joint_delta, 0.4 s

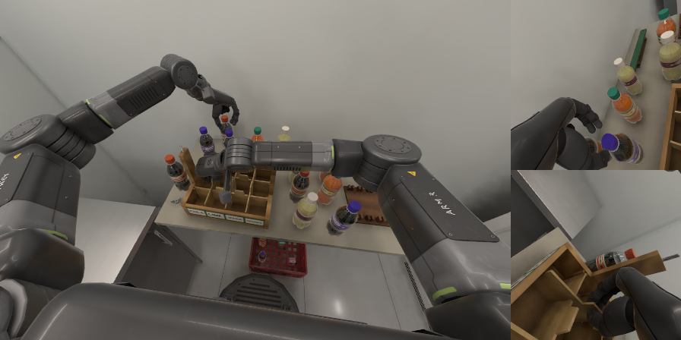R joints 81 3 -95 93 56 -45 8, 404 199 1015, 33 7 -94, 2 100 8, 0, tips 15 38 123, 24 52 125, 6 53 125, -10 43 56, -22 42 51. L joints 85 43 -75 83 87 -63 -4, 576 177 1121, 1 0 -100, -73 68 -1, 34, tips 15 -22 124, 23 -71 125, 7 -71 125, -10 -40 66, -21 -39 60. Torso joints 399. Head 7 50. Camera 70 12 1486, 64 8 -77, 12 -99 0

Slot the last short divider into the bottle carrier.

R506499490501498509510502t500499500i500501500m500501500r500500500l500500500 L503500501499502497500501t500500500i500500500m500500500r500500500l500500500 T497
